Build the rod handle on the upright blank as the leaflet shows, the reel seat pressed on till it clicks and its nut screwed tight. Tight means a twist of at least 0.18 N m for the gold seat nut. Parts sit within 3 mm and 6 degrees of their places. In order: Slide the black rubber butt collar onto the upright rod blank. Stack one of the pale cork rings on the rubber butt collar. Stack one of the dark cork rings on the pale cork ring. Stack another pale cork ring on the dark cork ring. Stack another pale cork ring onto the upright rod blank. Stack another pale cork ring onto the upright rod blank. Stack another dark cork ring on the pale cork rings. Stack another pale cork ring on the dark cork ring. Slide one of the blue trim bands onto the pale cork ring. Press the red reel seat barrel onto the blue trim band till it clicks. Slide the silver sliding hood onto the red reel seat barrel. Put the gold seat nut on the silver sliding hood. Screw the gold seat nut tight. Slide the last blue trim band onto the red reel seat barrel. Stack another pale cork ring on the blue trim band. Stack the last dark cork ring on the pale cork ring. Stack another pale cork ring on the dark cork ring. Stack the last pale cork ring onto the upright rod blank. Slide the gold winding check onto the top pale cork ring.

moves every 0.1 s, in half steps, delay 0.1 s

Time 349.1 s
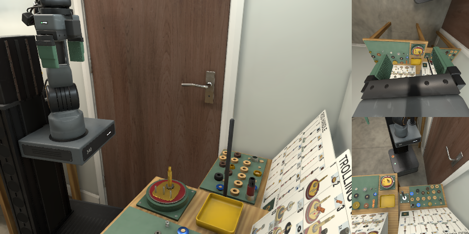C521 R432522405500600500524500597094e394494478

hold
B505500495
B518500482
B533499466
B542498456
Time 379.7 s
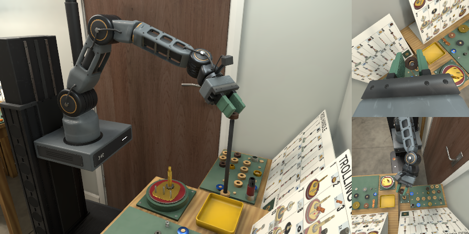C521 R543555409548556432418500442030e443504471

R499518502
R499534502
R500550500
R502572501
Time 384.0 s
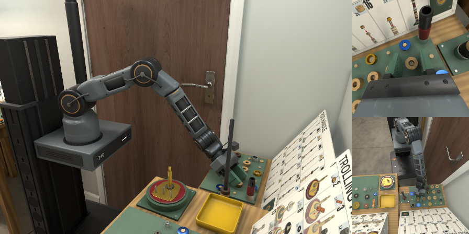C521 R561632434563556446435500424041e476540471

hold
R500500500500500500460
hold
hold
hold
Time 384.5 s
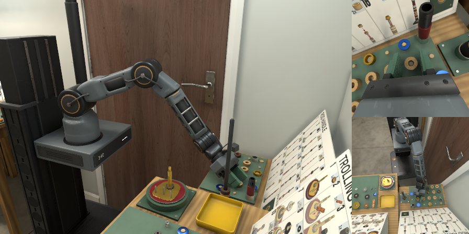C521 R561633434563556446435500424041e476541471

hold
hold
hold
hold
R501484503
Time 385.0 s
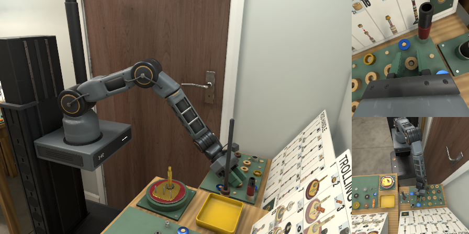C521 R561633434563556446435500424030e476541471

R500464504
R501438507
R503418508500502500500
R500404504500504500500
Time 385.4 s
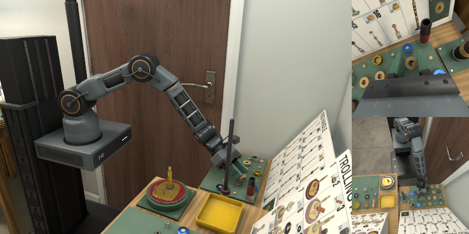C521 R562624435563556446435500424030e474536472

R493400496500506500500
R484398487500508500500
R479398480500510500500
R476400477500512500500
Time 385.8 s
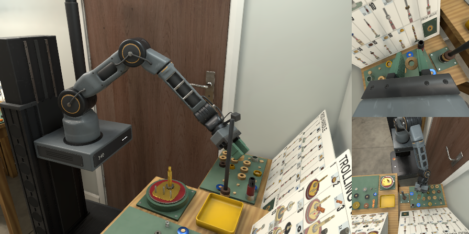C521 R559602434561556443431500427030e466523474

R476402477500512500500
R477400479500512500500
R477400479500512500500
R476400477499512502500
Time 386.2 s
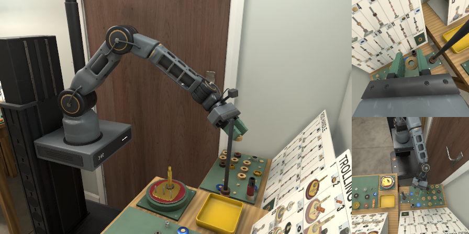C521 R554581430556556438425501433030e456512475

R473402473499510502500
R470406465500510500500
R468416453500510500500
R470442438500510500500
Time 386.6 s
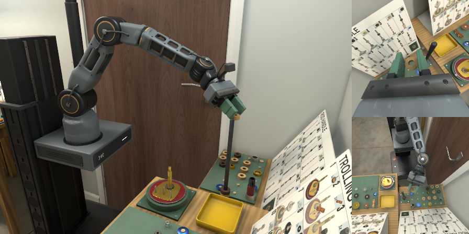C521 R548560423551556434421500439030e446505475

R476468428
R484492438500504500500
R490502457
R496504480
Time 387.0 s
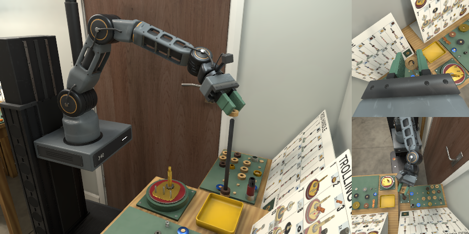C521 R544555410548556432418500443030e443504471

R498502495
hold
hold
hold
hold
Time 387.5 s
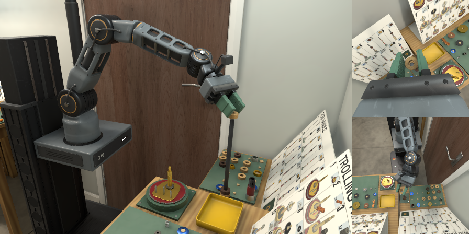C521 R543555409548556432418500443030e443504471

R500508500
R501520503
R501532503
R499544502
R498566499
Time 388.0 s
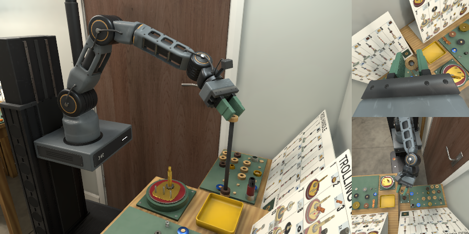C521 R543559409548556432418500443030e444505470

R501586498
R501598498
R501604498
R503606499
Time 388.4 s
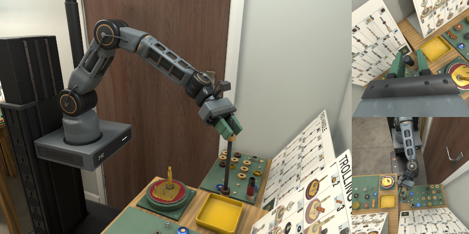C521 R543576409548556432418500443030e449508468

R502606501
R502606501
R502606501
R499596502
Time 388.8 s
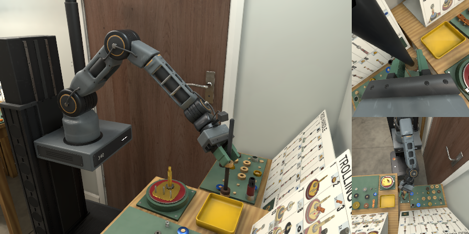C521 R544598409548556432418500443030e458517465

R497580501
R497556501
R499536502500500500514
R499518502500500500510
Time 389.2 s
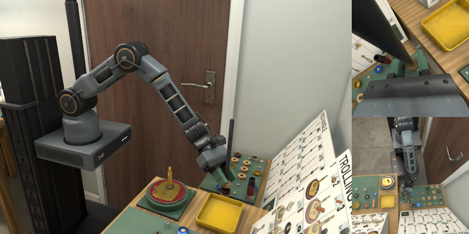C521 R544615409548556432418500443029e465526463

hold
hold
hold
hold
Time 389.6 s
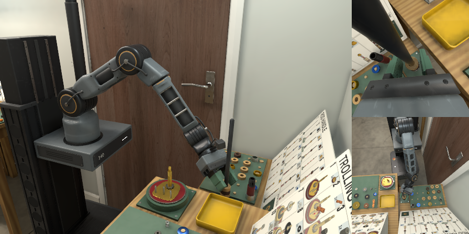C521 R543618409548556432418500443044e466527462

hold
hold
hold
hold
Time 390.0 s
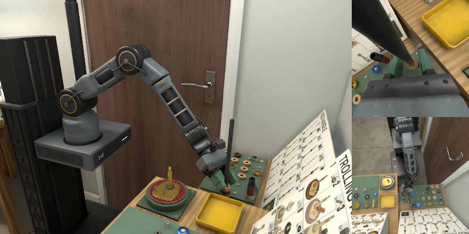C521 R543618409548556432418500443039e466527462

R488498514
R479496532
R486498555500496500504
R503504571500490500500
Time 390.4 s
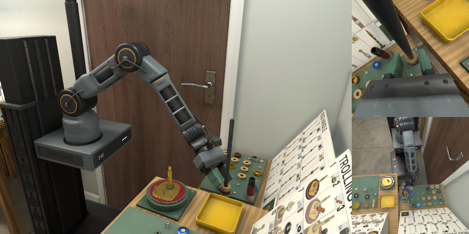C521 R541617414548556432418500442039e465525464

R533514577500484500500
R559520574500478500500
R575526573502476501497
R578526572500476500500
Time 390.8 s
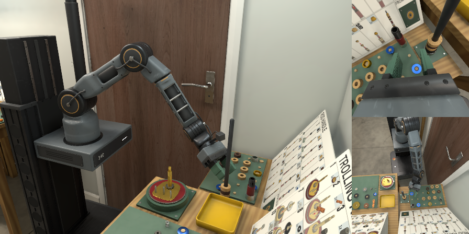C521 R549621429556556439426500432043e467526471

R574524571500476500500
R567522563500478500500
R552516548500482500500
R534510530500488500500
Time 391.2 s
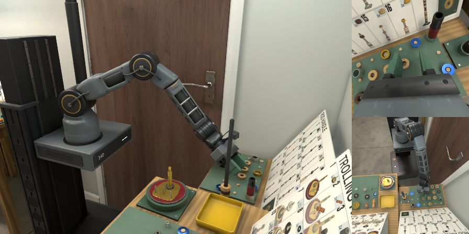C521 R564625444565556448438500422040e474535476

R517504515
hold
hold
hold
